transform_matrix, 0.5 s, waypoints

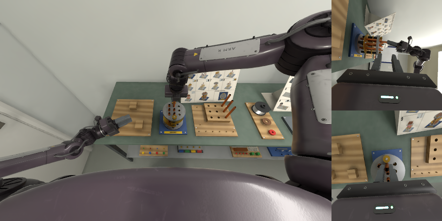R 532 -50 1067, 24 -1 -97, -1 -100 0, 13. L 416 197 1051, 48 -88 0, 0 0 100, 28. Base. Head 0 56. Camera 127 2 1562, 56 0 -83, 0 -100 0
right matrix: 0.972 -0.015 0.236 0.532 -0.014 -1.000 -0.005 -0.050 0.236 0.002 -0.972 1.067; gripper: 0.013
left matrix: 0.876 0.002 0.483 0.416 0.483 0.004 -0.876 0.197 -0.003 1.000 0.002 1.051; gripper: 0.028
base: 0.000 0.000 0.000
head: -0.002 0.978

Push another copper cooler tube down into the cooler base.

right matrix: 0.971 -0.014 0.238 0.531 -0.014 -1.000 -0.004 -0.050 0.238 0.001 -0.971 1.021; gripper: 0.008
left matrix: 0.876 0.001 0.482 0.415 0.482 0.003 -0.876 0.198 -0.002 1.000 0.002 1.051
